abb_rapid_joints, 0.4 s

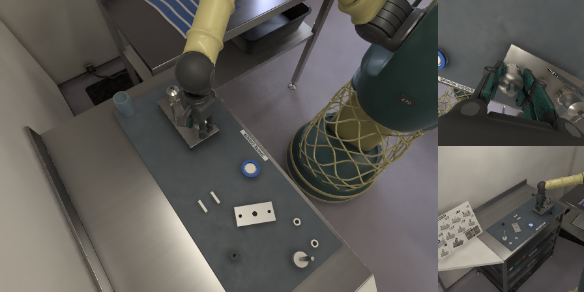R joints 147 48 24 98 -57 -72 -152, 732 -448 87, 0 0 -100, -9 -100 0, 38. Torso joints 524. Camera 995 -165 755, -34 -26 -90, -64 76 2
MoveAbsJ [146.5,48.1,24.4,97.6,-57.1,-71.6,-151.9], vmax, fine, tool0;
g_MoveTo 38.3;
Set_torso [524.5];

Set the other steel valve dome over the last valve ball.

MoveAbsJ [146.2,48.2,24.2,97.8,-57.3,-71.2,-151.8], vmax, fine, tool0;
g_MoveTo 28.6;
